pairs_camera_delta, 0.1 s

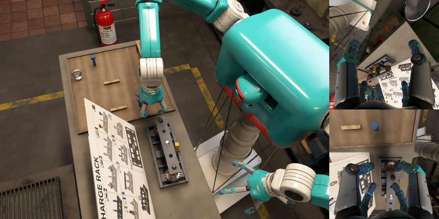R -49 -8 1000, -4 54 84, 86 45 -25, 58, tips 0 -36 122, 35 0 122, 0 35 122, -35 0 122. L 235 238 824, -38 31 87, 18 95 -25, 126, tips 0 73 123, 73 0 123, 0 -73 123, -73 0 123. Camera 1005, 3 -53 -85

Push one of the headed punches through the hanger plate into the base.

R: position x=-20 y=-33 z=+22 rotation rx=+0.2 ry=+0.0 rz=+0.0 grip=-17 thumb thumb_x=+0 thumb_y=+11 thumb_z=-2 index index_x=-15 index_y=+0 index_z=-3 middle middle_x=+0 middle_y=-15 middle_z=-3 ring ring_x=+15 ring_y=+0 ring_z=-3 | L: position x=+0 y=+0 z=+0
